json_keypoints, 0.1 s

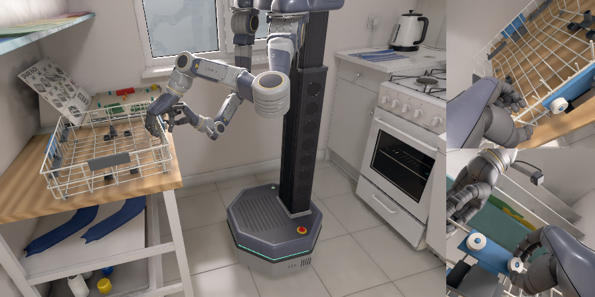R 500 54 920, 100 9 -1, 1 1 100, 20, tips 14 29 124, 24 65 125, 6 64 126, -10 43 56, -22 41 51. L 512 198 930, 0 0 -100, -100 -6 0, 30, tips 15 -24 124, 21 -69 125, 4 -69 125, -12 -70 121, -28 -72 109. Base. Camera 496 1066 1328, -18 -85 -50, -97 24 -6
{"right": {"points": [380.2, 42.9, 920.4, 499.6, 54.1, 899.5, 499.8, 54.3, 939.9], "thumb": [14.5, 29.2, 124.2], "index": [23.8, 64.7, 125.2], "middle": [6.1, 64.4, 125.6], "ring": [-10.2, 42.9, 56.0], "little": [-21.8, 41.5, 50.9]}, "left": {"points": [512.2, 197.9, 1050.3, 487.4, 196.4, 930.3, 537.2, 199.6, 930.4], "thumb": [14.7, -24.4, 124.4], "index": [20.8, -69.3, 125.2], "middle": [4.0, -69.2, 125.0], "ring": [-12.2, -70.0, 121.4], "little": [-27.8, -71.9, 109.0]}, "base": [0.0, 0.0, 0.000]}

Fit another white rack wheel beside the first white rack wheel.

{"right": {"points": [380.1, 42.8, 920.6, 499.5, 54.0, 907.1, 499.6, 54.1, 932.8], "thumb": [14.9, 43.0, 120.3], "index": [22.5, 58.9, 123.5], "middle": [5.9, 58.7, 123.5], "ring": [-10.6, 42.5, 55.6], "little": [-21.3, 41.4, 50.8]}, "left": {"points": [512.4, 198.1, 1061.7, 487.6, 196.6, 941.7, 537.6, 199.9, 941.8], "thumb": [14.8, -24.1, 124.4], "index": [20.4, -69.2, 125.2], "middle": [4.0, -69.3, 125.0], "ring": [-12.2, -70.0, 121.3], "little": [-27.9, -72.1, 109.0]}}
